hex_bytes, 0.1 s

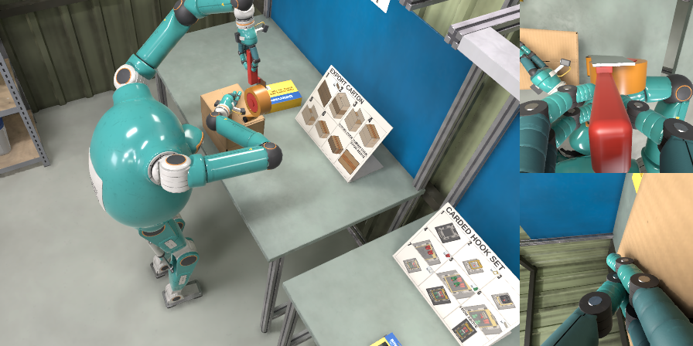R -20 1356 1509, 32 19 93, -6 98 -18, 0, tips 0 19 145, 12 9 155, -12 15 157. L 33 1075 1335, 17 97 -20, 47 -26 -85, 16, tips 0 17 145, 12 -17 146, -12 -15 146. Base. Camera 1571, 5 78 62, 100 -6 0

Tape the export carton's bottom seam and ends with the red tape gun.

800800800800800800FFF8007F480D8008008008008008007EF8AD8C689E80C810FEB800800800800800800800800800800800800
